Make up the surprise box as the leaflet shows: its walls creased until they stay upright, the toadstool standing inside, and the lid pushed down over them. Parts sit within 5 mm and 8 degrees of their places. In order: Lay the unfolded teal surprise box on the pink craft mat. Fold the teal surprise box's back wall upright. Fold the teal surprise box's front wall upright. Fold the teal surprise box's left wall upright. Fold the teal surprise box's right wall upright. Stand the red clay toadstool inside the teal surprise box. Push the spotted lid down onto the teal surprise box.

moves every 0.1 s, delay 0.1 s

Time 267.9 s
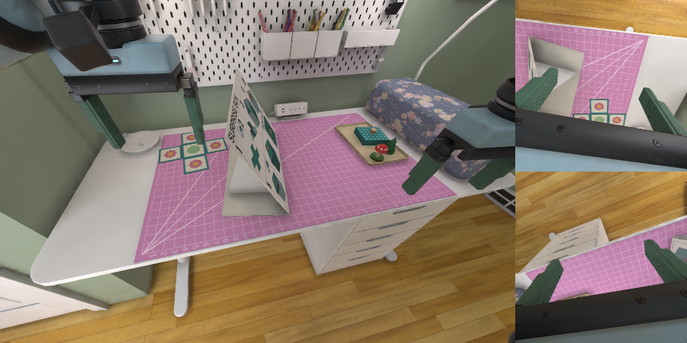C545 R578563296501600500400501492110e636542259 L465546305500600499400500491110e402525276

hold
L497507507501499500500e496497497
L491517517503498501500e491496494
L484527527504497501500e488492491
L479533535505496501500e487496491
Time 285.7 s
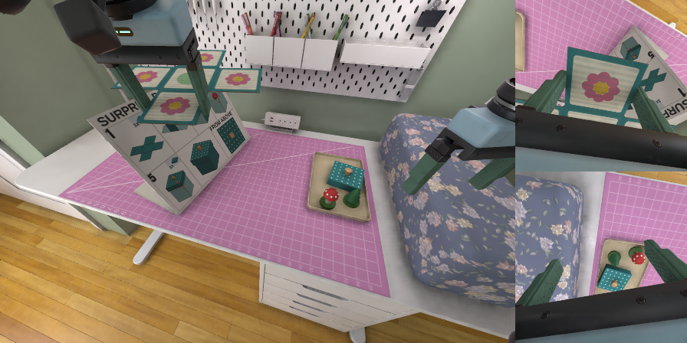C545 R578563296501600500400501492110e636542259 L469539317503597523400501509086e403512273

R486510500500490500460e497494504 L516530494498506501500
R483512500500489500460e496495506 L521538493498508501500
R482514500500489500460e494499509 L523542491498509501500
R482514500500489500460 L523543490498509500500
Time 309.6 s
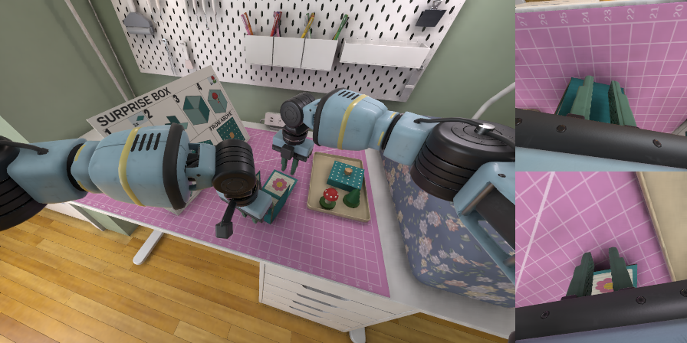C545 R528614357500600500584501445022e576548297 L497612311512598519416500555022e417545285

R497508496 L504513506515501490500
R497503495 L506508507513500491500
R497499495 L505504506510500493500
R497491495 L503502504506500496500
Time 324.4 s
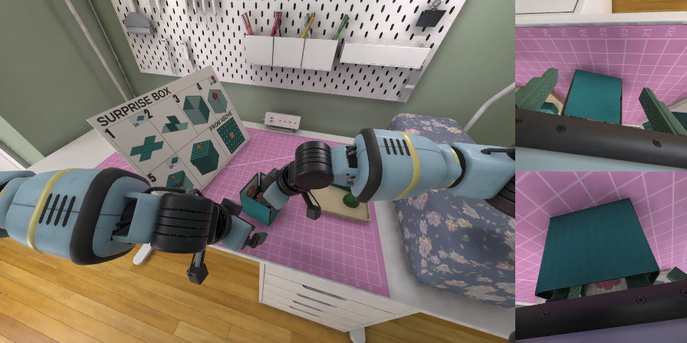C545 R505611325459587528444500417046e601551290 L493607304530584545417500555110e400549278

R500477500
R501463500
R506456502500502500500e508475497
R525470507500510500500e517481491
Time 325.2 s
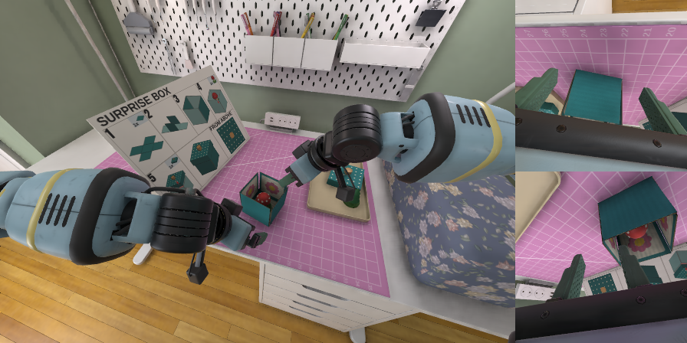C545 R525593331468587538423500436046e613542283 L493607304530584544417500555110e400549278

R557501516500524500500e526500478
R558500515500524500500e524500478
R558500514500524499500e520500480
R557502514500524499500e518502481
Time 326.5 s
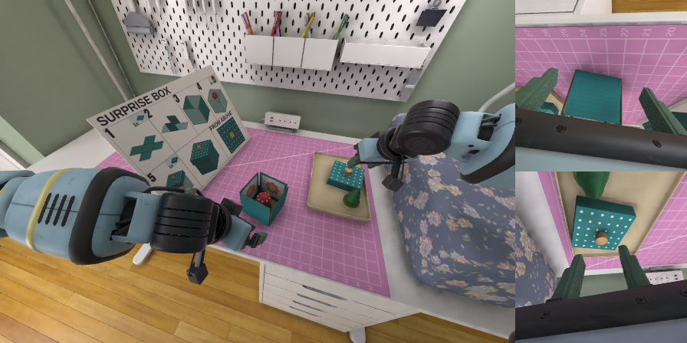C545 R574594343502587550400501502046e632542265 L493606304530584545417500555110e400549278

R501521515
R501529518
R500530518
R500523513
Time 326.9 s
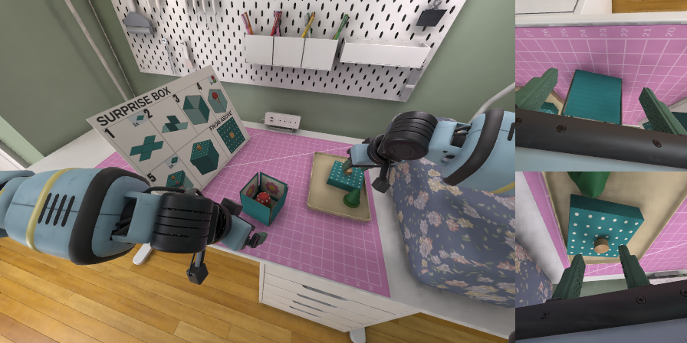C545 R574604349502587550400501502046e629545268 L493606304530585544417500555110e400549278

R500515507
R500507503
hold
hold
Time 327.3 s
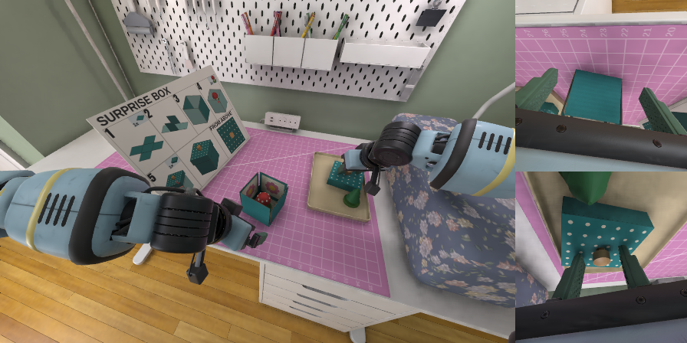C545 R574609352502587550400501502046e627548270 L493606304530584545417500555110e400549278

R500500500500500500460
R500500500500500500460
R500500500500500500464
hold
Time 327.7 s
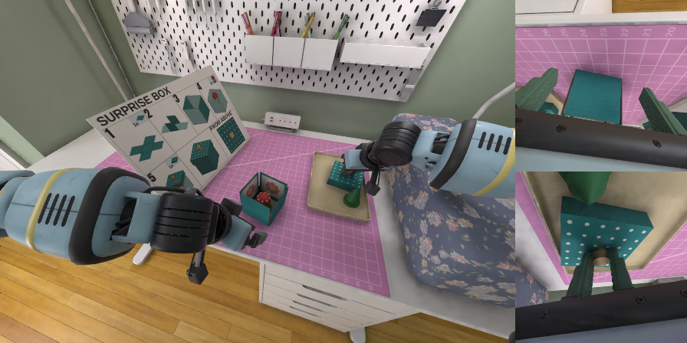C545 R574609352502587550400501502021e627548271 L493606304530584545417500555110e400549278

R500497500
R499485498e501491499
R498470494e504485496
R498458485e508483491
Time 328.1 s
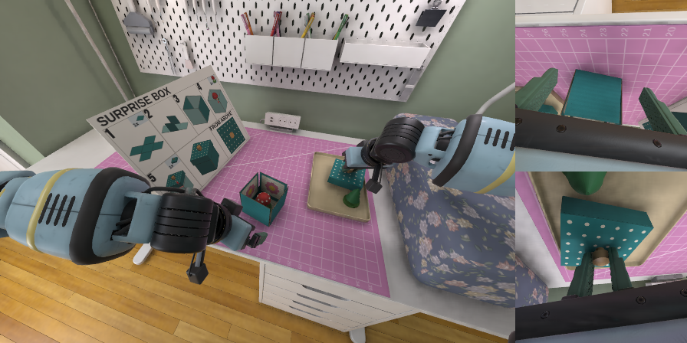C545 R574605352501586550400501502020e627547270 L493607304530584545417500555110e400549278

R499457478e511485487
R500472484
R501491494
R500499500
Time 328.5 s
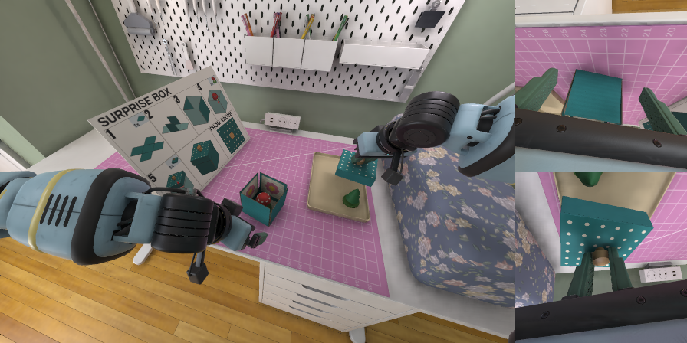C545 R573591345502586550400501502020e631541266 L493607304530584545417500555110e400549278

hold
hold
hold
R490493498500492501500
R479487494501484501500
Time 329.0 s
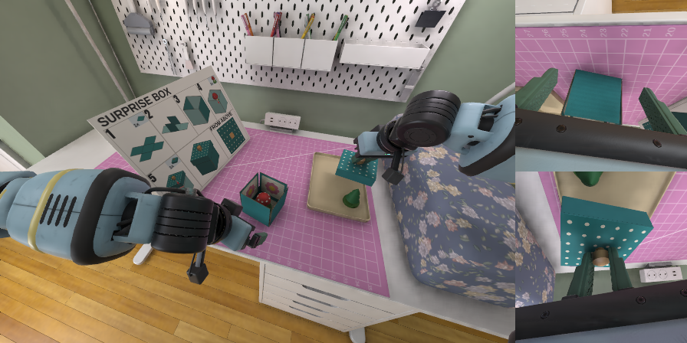C545 R573591345502587550400501502020e631541266 L493607304530584545417500555110e400549278

R469483491501479501500
R462482489501475502500 L500499501501500499500
R458486488501473502500e495495506 L504498506504500497500
R456491487501472502500e492496509 L508496512507500495500
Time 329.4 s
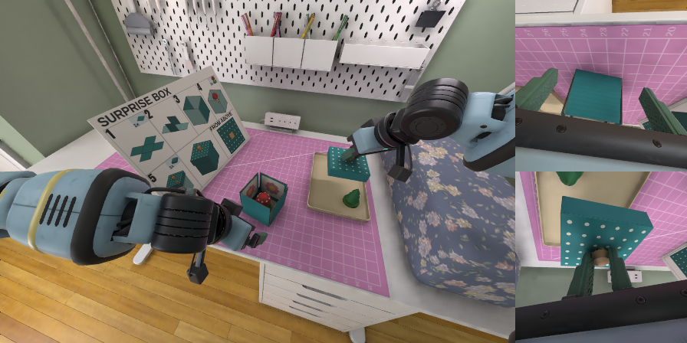C545 R561584341485586549404499472020e630540267 L493607304530584545417500555110e400549278

R456495487501473502500e490498511 L510495516511500493500
R456497487501473502500 L512495519513500492500
R456498486501473502500 L513501521512500492500
R457499486501473502500 L514507521511500493500e505519500
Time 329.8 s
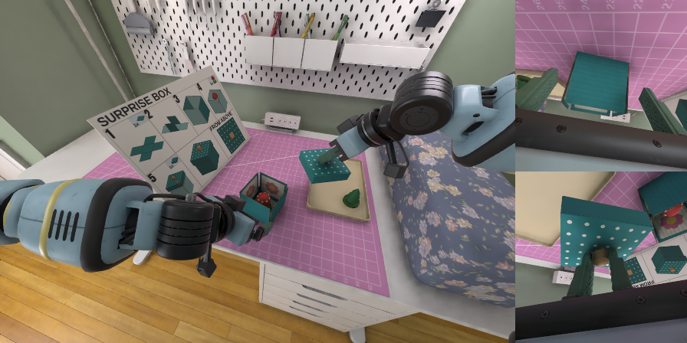C545 R542581336464584540424498436020e626539272 L497605311538573557417500555110e400554277

R458500486501473502500 L511512516508500495500e506518500
R459501486501473501500 L507512511505500496480e504515499
R458503486501473501500 L504507505
R460505487501474502500 L501503501
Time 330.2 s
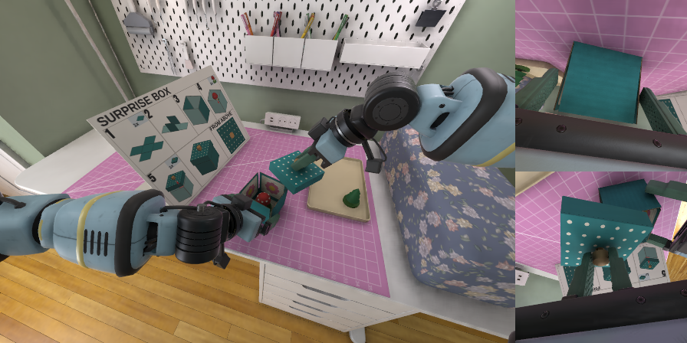C545 R523581330449583523456498410020e618540279 L502609318543563565417500555102e402561277

R468505490501479502500e478506515
R477505492500484501500e483503511
R488502496500492501500
hold
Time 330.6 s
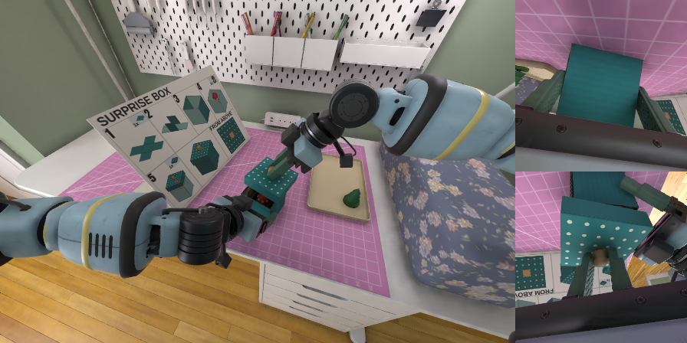C545 R509583325443582506487498401020e608543286 L502609319544562565417501555090e402562277

hold
hold
hold
R502505502499500504500
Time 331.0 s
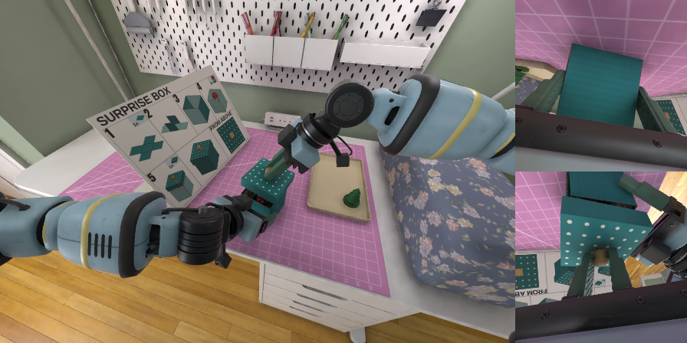C545 R508583325442581504489498401020e607543287 L502609318544562565417501555090e402562277

R503509503499500508500
R502511502499500507500
R499510500
R495507498
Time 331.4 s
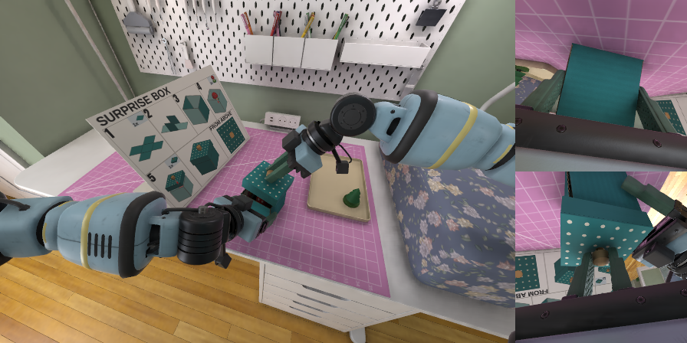C545 R508587326435576503489495401020e610548285 L502609318544562565417501555090e402562277

R491503496500500499500
R491503497501500496500
R493504498502500492500
R495506499502500489500
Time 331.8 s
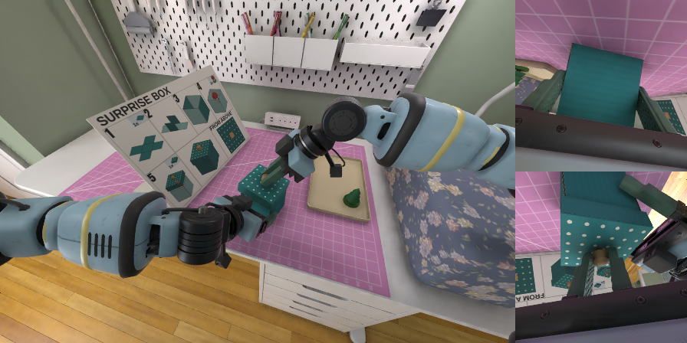C545 R505589325439579504489497401021e608548286 L502609319544562565417501555090e402562277

R496507500502500488500
R498506500502500492500
R500504500 L500500500500500500520
R502503500
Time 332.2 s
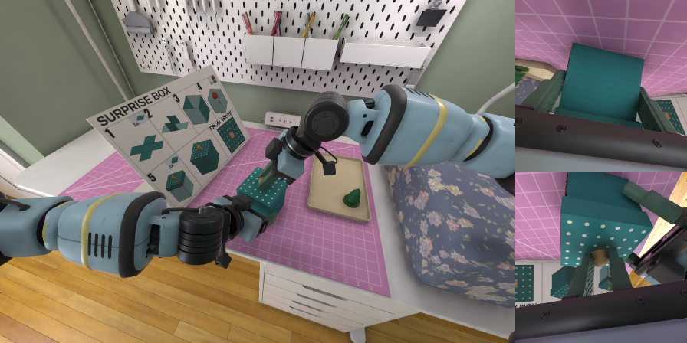C545 R504591324450586506489501401020e602544290 L502609318544562565417501555090e402562277

R502502500
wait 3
R500500500
hold
hold
R500504500 L498498497
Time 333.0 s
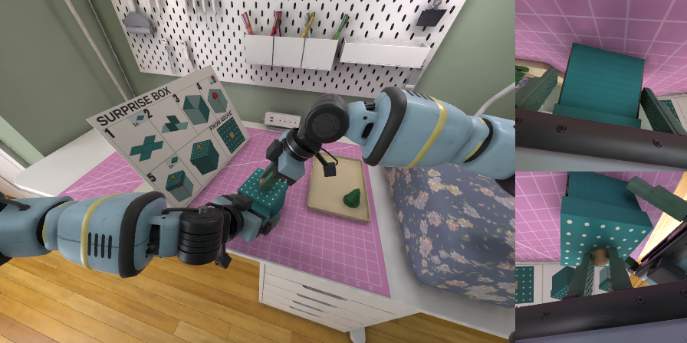C545 R504592324450586506489501401020e602545289 L502609318544562565417501555110e402562277

R500507499e499500500 L495497492499500501500
R500507499 L491494488496500503500
R500506500 L490492486494500504500
R500504500 L491490486493500505500
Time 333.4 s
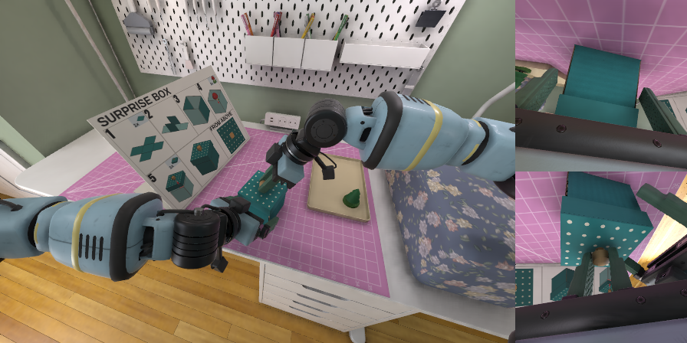C545 R504595324450586506489501401020e602546289 L500608316542565563417500555110e400560276

R500499500 L493490488493500505500
L497494494
L499498498
hold
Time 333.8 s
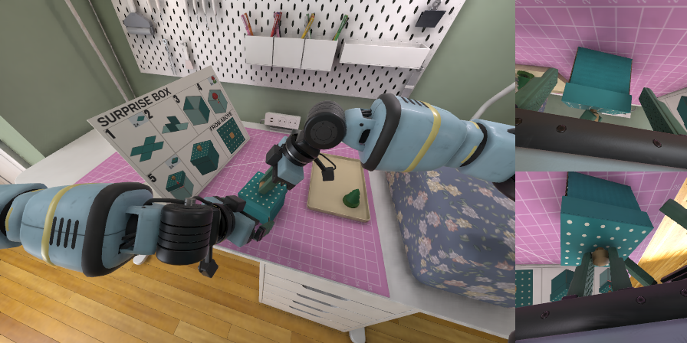C545 R504595324450586506489501401021e602546289 L497605311539572558417500555110e399554277

hold
R500500500499500500525
hold
hold
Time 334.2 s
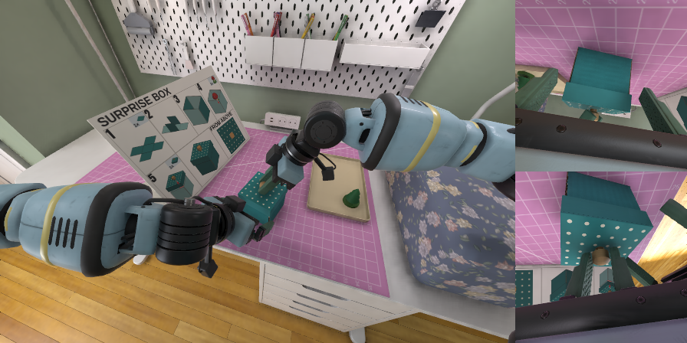C545 R504595324450586506489500401032e602546289 L497605311539572558417500555110e399554277

hold
R501498500 L500498499499500501500
R504490499 L497491495495500503500
R508480499 L493483490492500505500
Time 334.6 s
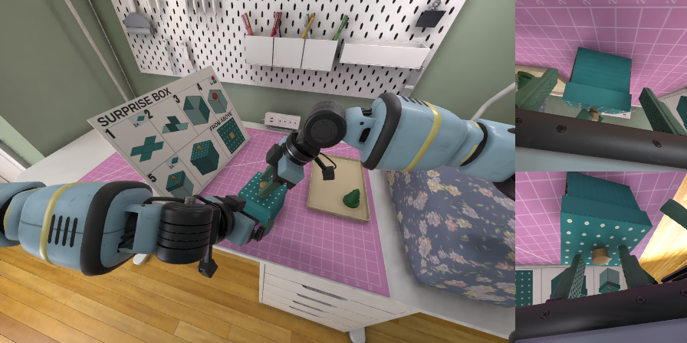C545 R505594324450586505489500401046e602546289 L497604310538574556417500555110e399553277

R518470498 L491477486490500506500e499470501
R528464497 L491475485489500507500
R536466496e527485483 L491476485489500508500
R538471496e529488480 L491478487490500507500
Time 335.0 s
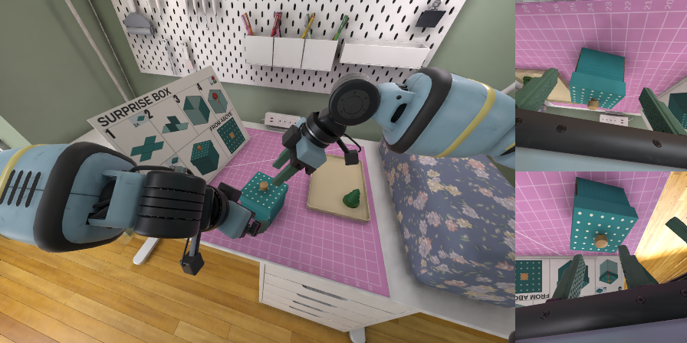C545 R514581323450586506489500401046e608541286 L493594304530584545417500555110e399542277

R532479497e523494483 L493484490492500505500
R523486498e515496488 L496490494495500503500
R512494499500500500500 L498495497
R504498500
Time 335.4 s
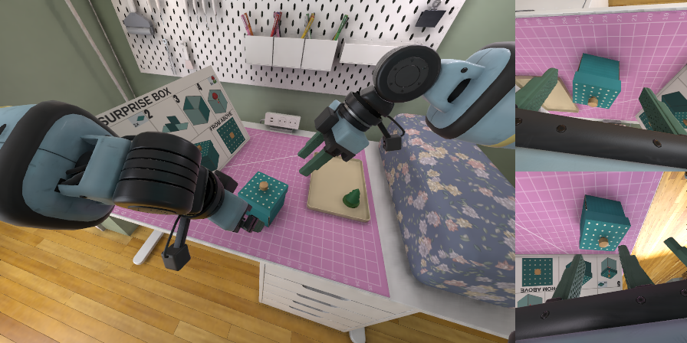C545 R527573322450586506489500401046e618537279 L490587300525590536417500555110e399535277

hold
hold
hold
hold
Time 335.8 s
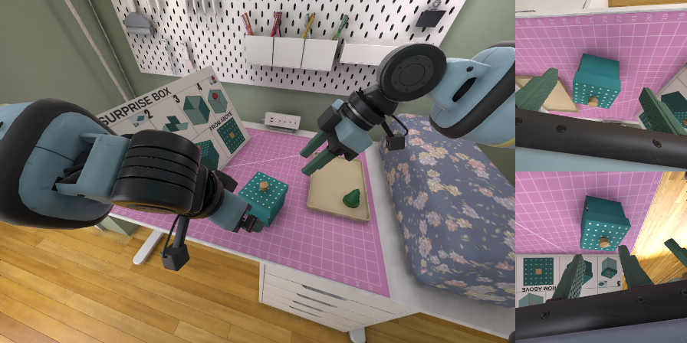C545 R527572322450586506489501401046e619537278 L490587300524590536417500555110e399534277

hold
hold
hold
hold
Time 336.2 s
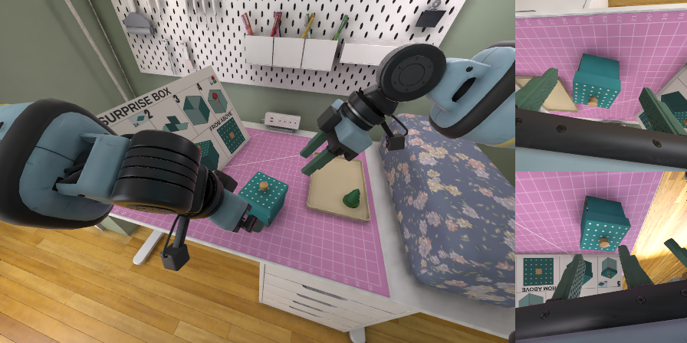C545 R527573322450586506489501401046e619537278 L490587300524590536417500555110e399534277

done
